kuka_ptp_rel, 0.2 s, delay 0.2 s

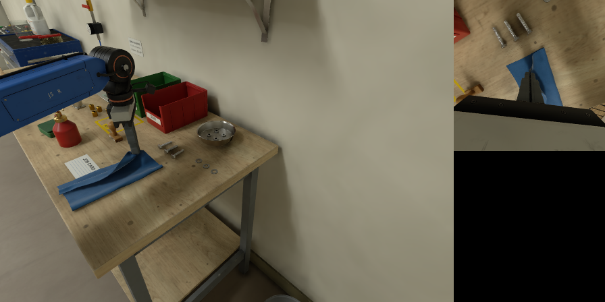R joints 31 -1 88 -1 93 48, 717 -341 68, 0 -1 -100, -98 -20 0, 2. Camera 54 -641 544, 81 0 -59, 0 -100 0

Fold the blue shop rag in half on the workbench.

PTP_REL {A1 -1.13, A2 1.02, A3 0.70, A4 0.01, A5 -1.73, A6 4.52}
GRIP(0.0)
